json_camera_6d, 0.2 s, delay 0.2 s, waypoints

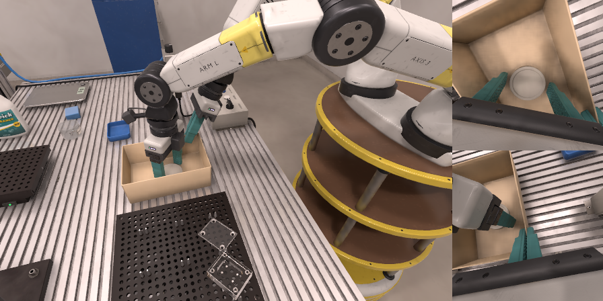R -111 -39 705, -44 77 46, -30 -61 73, 3. L -156 56 666, -6 74 67, 32 -62 71, 80. Camera 502, 1 -75 -66
{"right": {"position": [-0.111, -0.039, 0.705], "rotation": [-0.847, -0.187, -0.498, -0.295, -0.613, 0.733], "gripper": 0.003}, "left": {"position": [-0.156, 0.056, 0.666], "rotation": [-0.946, -0.257, 0.199, 0.319, -0.624, 0.713], "gripper": 0.080}}

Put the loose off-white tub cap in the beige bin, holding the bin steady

{"right": {"position": [-0.111, -0.038, 0.705], "rotation": [-0.847, -0.186, -0.498, -0.297, -0.612, 0.733], "gripper": 0.004}, "left": {"position": [-0.147, 0.028, 0.637], "rotation": [-0.949, -0.253, 0.191, 0.311, -0.626, 0.716], "gripper": 0.080}}
